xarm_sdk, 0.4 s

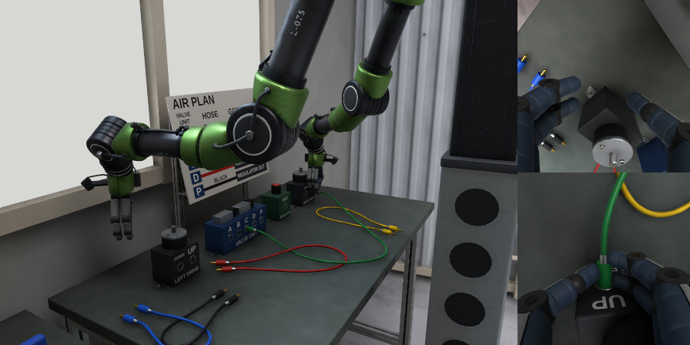R 448 -558 54, -4 11 -99, -3 99 11, 7, tips 0 -12 144, 12 11 147, -12 13 147. L 595 220 147, 2 0 -100, 64 -77 1, 45, tips 0 32 146, 12 -30 147, -12 -30 147. Base. Camera -153 847 516, 50 -83 -25, -86 -51 -2
right.set_servo_cartesian([448.4, -557.7, 53.5, 173.7, -2.0, -178.3])
right.set_gripper_position(45)
right.move_thumb(0.0, -11.7, 143.6)
right.move_index(11.5, 11.3, 146.5)
right.move_middle(-11.5, 12.7, 146.6)
left.set_servo_cartesian([594.8, 220.3, 147.5, 179.4, -0.7, 39.5])
left.set_gripper_position(302)
left.move_thumb(0.0, 31.6, 145.7)
left.move_index(11.5, -30.3, 146.6)
left.move_middle(-11.5, -30.3, 146.6)
base.move(0.0, 0.0, 0.0)

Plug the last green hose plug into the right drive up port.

right.set_servo_cartesian([449.1, -558.5, 53.7, 174.1, -1.0, -178.8])
right.set_gripper_position(0)
right.move_thumb(0.0, 9.5, 132.8)
right.move_index(11.5, -7.4, 138.0)
right.move_middle(-11.5, -6.8, 138.1)
left.set_servo_cartesian([598.1, 220.1, 145.1, 179.5, -0.5, 39.5])
left.set_gripper_position(304)
left.move_thumb(0.0, 31.2, 145.8)
left.move_index(11.5, -30.6, 146.6)
left.move_middle(-11.5, -30.6, 146.6)
base.move(0.7, 0.0, 0.2)
